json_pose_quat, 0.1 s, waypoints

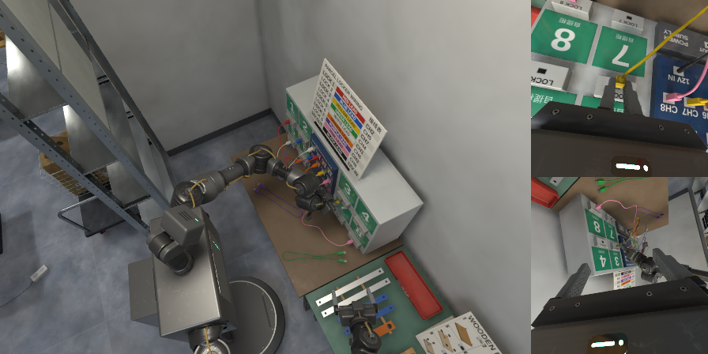R 540 -171 400, 18 80 -57, -98 22 0, 110. L 648 234 255, 67 12 -73, -18 98 0, 15. Base. Camera 308 -339 1643, 5 50 -86, 96 -26 -10
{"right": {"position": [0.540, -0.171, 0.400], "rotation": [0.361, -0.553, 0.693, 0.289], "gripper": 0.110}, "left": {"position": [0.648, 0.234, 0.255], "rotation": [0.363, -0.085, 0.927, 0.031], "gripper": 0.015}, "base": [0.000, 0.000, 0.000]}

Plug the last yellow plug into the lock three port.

{"right": {"position": [0.541, -0.171, 0.399]}, "left": {"position": [0.651, 0.235, 0.254], "gripper": 0.000}}
